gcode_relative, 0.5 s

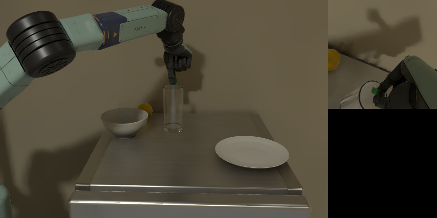R 169 620 173, 0 0 -100, -50 87 0, 0, tips 15 36 125, 17 52 126, 7 45 64, -10 42 58, -22 41 52. Camera 948 -120 449, -70 63 -33, 67 74 -1

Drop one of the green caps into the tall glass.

G91 G1 X1.8 Y-2.2 Z-6.4
